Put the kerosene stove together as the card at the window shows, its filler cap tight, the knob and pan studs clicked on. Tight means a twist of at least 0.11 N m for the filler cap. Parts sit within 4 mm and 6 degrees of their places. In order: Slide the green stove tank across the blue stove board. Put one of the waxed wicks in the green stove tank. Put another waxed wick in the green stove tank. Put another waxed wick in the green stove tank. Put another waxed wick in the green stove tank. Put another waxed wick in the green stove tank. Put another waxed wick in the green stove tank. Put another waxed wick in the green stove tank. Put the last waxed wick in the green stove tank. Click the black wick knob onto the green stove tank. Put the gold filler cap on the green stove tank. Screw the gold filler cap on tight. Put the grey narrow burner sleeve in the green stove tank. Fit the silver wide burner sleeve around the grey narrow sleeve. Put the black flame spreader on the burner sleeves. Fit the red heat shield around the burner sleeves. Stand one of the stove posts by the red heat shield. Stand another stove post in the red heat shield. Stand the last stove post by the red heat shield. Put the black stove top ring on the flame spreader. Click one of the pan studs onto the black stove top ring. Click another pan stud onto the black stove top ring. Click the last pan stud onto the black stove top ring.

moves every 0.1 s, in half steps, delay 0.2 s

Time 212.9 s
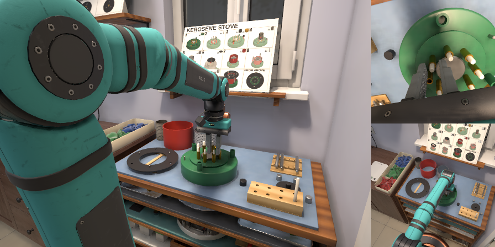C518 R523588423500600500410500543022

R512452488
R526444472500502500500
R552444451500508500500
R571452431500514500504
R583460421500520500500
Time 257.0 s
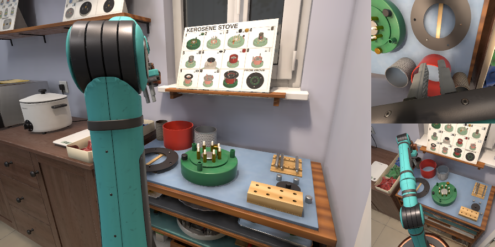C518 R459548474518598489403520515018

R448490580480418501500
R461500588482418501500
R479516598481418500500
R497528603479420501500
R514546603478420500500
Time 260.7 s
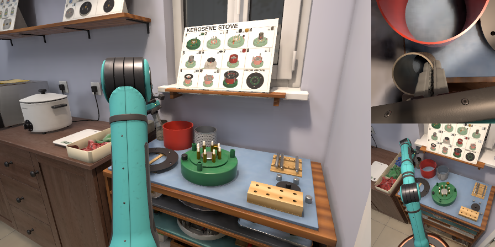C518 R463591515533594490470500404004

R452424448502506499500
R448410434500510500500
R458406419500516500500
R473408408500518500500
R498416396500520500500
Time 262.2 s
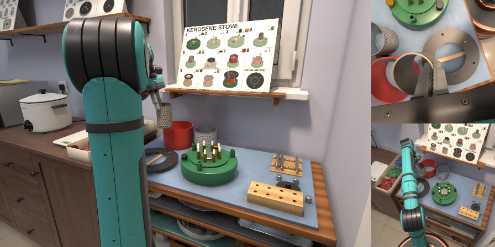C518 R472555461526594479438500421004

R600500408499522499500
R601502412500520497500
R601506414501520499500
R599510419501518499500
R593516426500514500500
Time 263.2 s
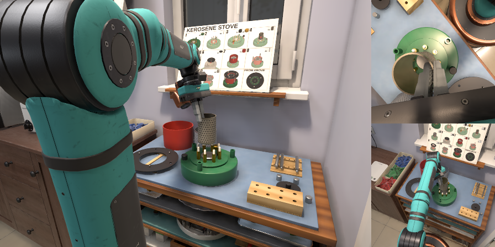C518 R512560427519594472419499442004

hold
hold
hold
R498500499
hold
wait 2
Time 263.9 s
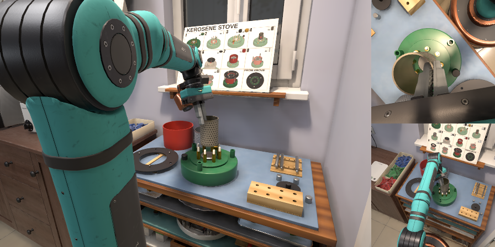C518 R514561427520594472419500442004

R498510499
R498522499
R498524499
R498518499
R500514497
R500516497
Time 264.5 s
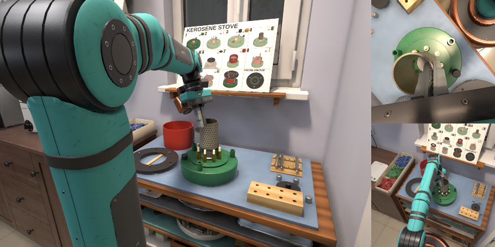C518 R513565427520594472419500442004

R500532497
R498546499
R498546499
R501534498
R501516498
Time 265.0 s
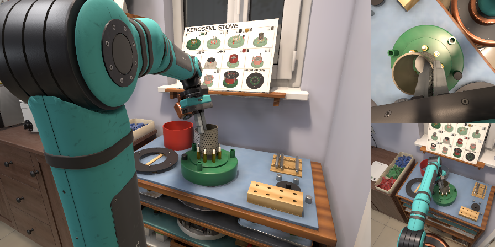C518 R513571427520594472419500442004

hold
hold
R500498497500502500514
R500498497500502500512
hold
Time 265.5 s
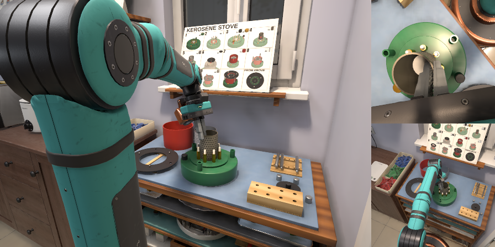C518 R513576427520594472419500442004

hold
R497492500
R496484502
R494472505
R491464509500498500500
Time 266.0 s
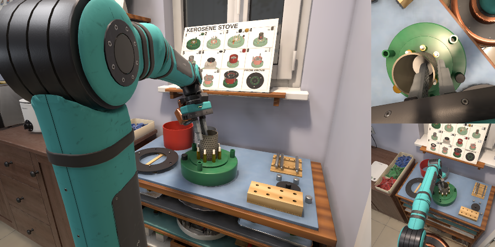C518 R513575427519594472418499442016

R489450519502488501500
R486446534503474502500
R485468561503454502500
R485500588503436503503
R492530605504424504500
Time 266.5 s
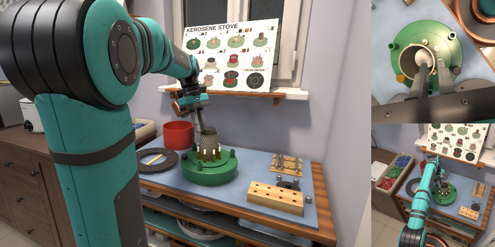C518 R511567431521594474422500437016

R501544609505420506500
R516544607504420507500
R529540608504420507500
R543532604502428506500
R548526592503438505500
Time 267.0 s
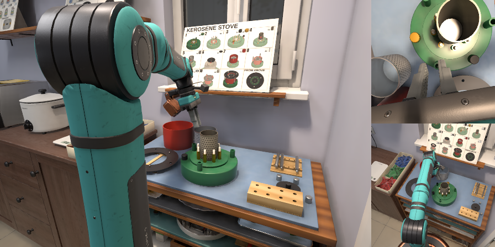C518 R510571451527595488461499408019

R543526568502460504500
R532526542502478502500
R517520519
hold
R502500498
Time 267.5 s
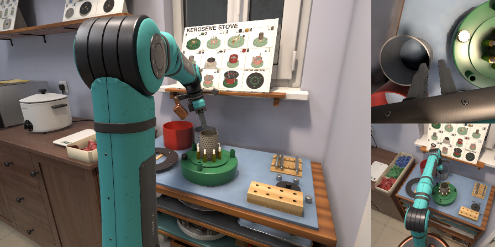C518 R519579472525597501508499400019

hold
hold
hold
hold
R506518499
R512540499
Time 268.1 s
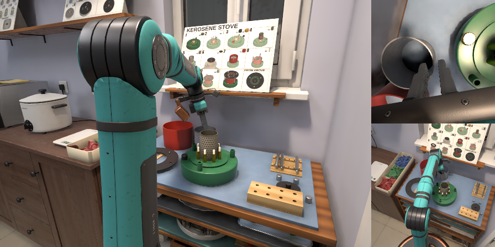C518 R520581473525597502509500400019

R516552499
R514548499
R508528497
R504512496500498498481
hold
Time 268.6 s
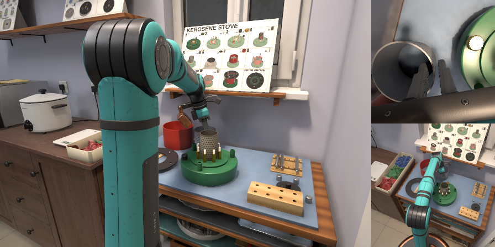C518 R523590473525597502509500400019

R500496498502500500500
hold
hold
R500496498500500500500
hold
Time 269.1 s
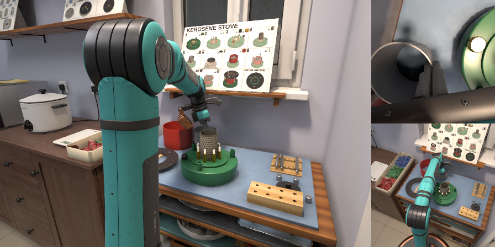C518 R523591473526597503509500400002

R500488498
R498476496
R495454488
R488436475500502500500
R478414458500512500500
R469400441500524500500
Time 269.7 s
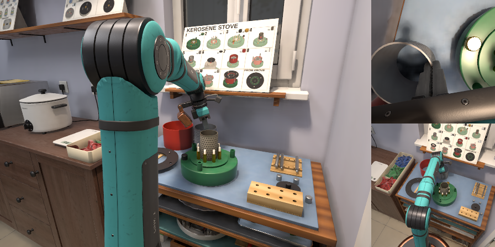C518 R522586472526597502509500400002

R467394429500538500500
R468394423500546500500
R472394421500552500500
R473396418500556500500
R476396415500558500500
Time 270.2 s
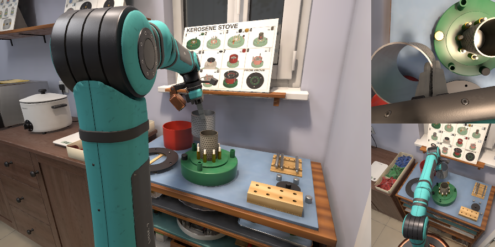C518 R516564459526597496485500401002

R480396414500560500500
R484396412500558500500
R485402411500558500500
R487428405500554500500
R488466407498550501500
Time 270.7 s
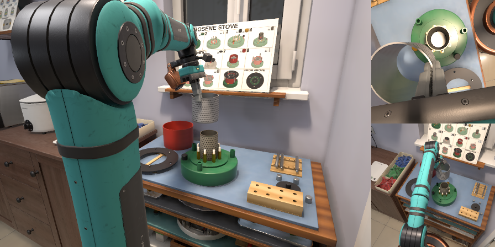C518 R511541440522597486444500417002

R492526427498542501500
R495580453500534500500
R499612480500520500500
R499612492
R498590496500502500500
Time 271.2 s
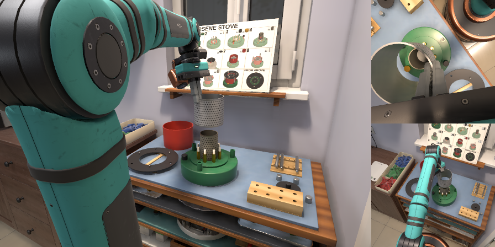C518 R509544425515597479420500440002

R498564496
R498534496
R500514497
hold
hold
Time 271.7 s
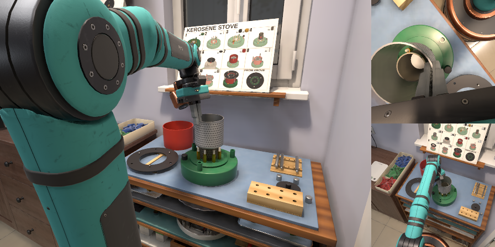C518 R509561424515597479419500442002

hold
R498508499
R498522499
R498530499
R498528499
R498522499
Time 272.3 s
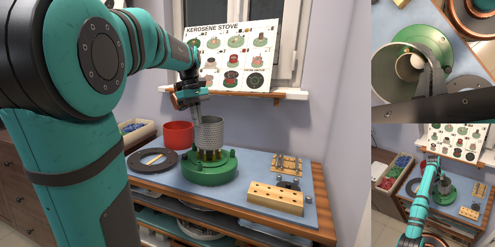C518 R509563424515597479419500442002

R498516499
R501508498
hold
hold
hold
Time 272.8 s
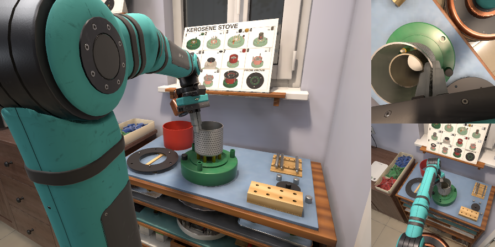C518 R509568424515597479419500442002

R498516499
R498532499
R498540499
R500530497
R500516497
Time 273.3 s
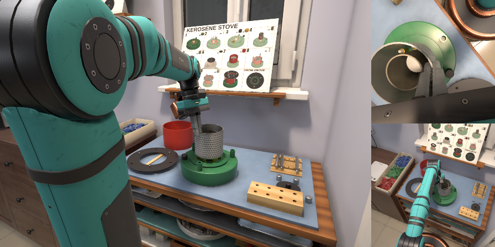C518 R509571424515597479419500442002

hold
hold
hold
R500498497500500500514
R500498497500500500511
hold
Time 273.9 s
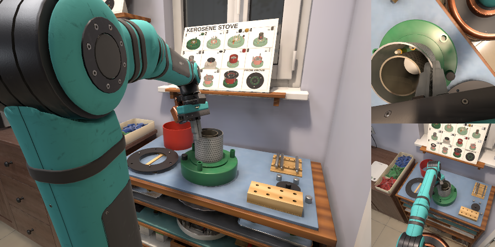C518 R509575424515597479419500442002

hold
R499492502
R498482503
R495472504
R498464503501502498500
R516458499503508500500
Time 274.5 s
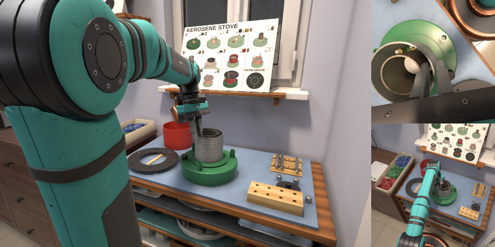C518 R509574425515597479419500442013

R540456492504518501500
R575466479508532503500
R600482467511542502500
R613502459512550503500
R617518456513554500523
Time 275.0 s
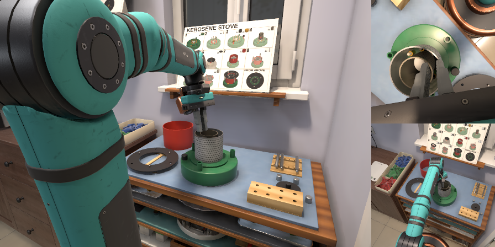C518 R515566424512597480413501450013

R614530456515560499500
R613538456515562500500
R610544456515564499500
R608548455512564499500
R607552455512562498500
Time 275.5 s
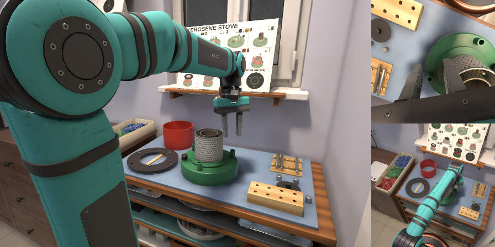C518 R540570415503599487400502491036

R606554456512560497500
R605560457512554497500
R602562458510548497500
R595566459507534497500
R584568463505522497500
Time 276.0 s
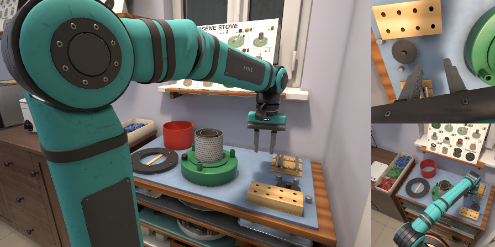C518 R564582406499600496407500538036

R560564473
R538556482501504497500
R516534492
hold
R499502498
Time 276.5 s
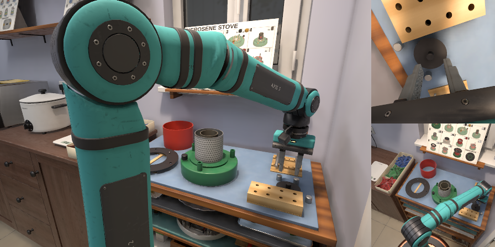C518 R581595399499600501415499553036

hold
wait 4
R498498501
hold
hold
hold
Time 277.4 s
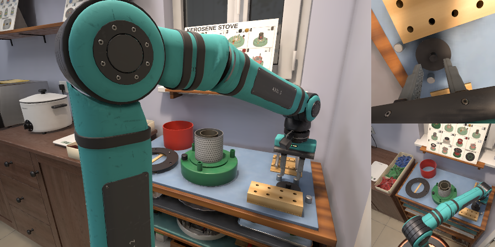C518 R582598398500600500415500553036

R497520499
R497540499
R496554498
R497546499
R496530498
R497512499500500500471
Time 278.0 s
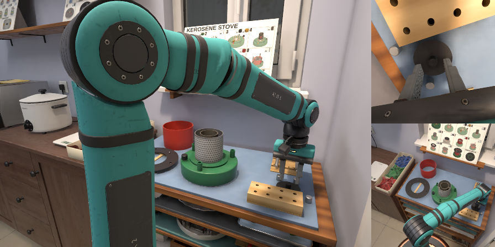C518 R582604399500600500415500553036

hold
hold
hold
hold
hold
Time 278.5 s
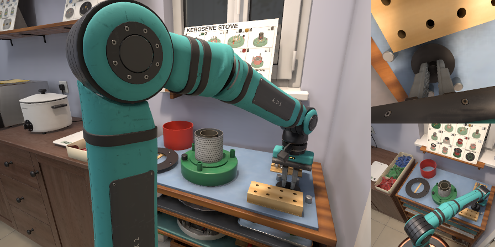C518 R582608398500600500415500553015

R499496498
R499488498
R497476499
R487456506500498500500
R475438513500496500500
R455420526500494500500
R436412537500492500500
R420408546500488500500
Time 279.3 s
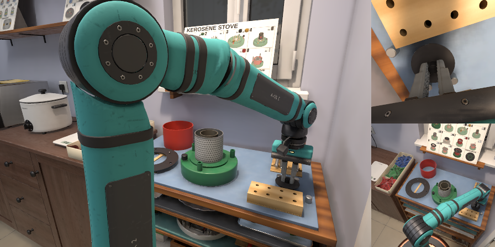C518 R580602399500600500415500552015

R413412549500486500500
R411416550501486502500
R410418552501486502500
R409420550501486502500
R407422551501486502500
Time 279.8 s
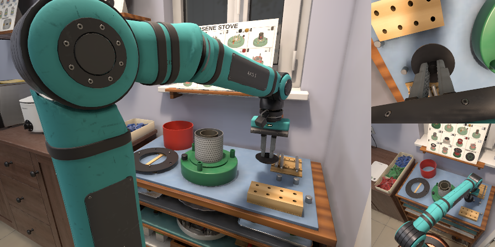C518 R564583409501600500411501545015

R403426552501486502500
R401430555501488502500
R396440554501488502500
R394452552501490502500
R393476551501492502500
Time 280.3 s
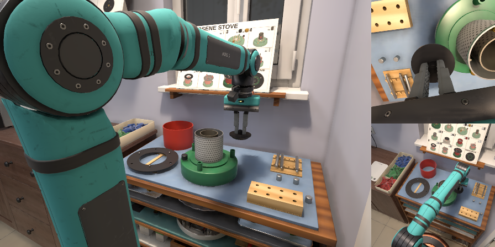C518 R543566421500600500406500535015

R401500546
R428524532501498502500
R457534518
R481526506
hold
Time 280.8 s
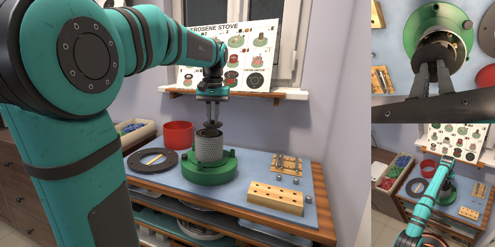C518 R521562431500600500405500530015

hold
hold
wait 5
R501502497
R504508499
R504510499
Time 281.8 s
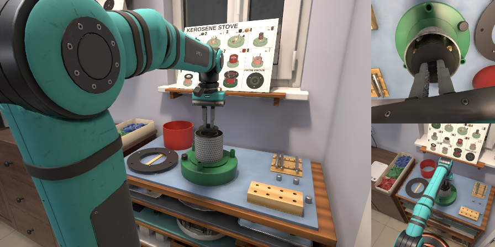C518 R519566432500600500405500530015

R502510499
R499512498
R499516498
R499514498
hold
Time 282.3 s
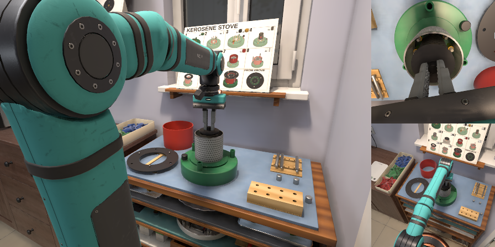C518 R519568432500600500405500530015

hold
hold
R499498498500500500517
hold
hold
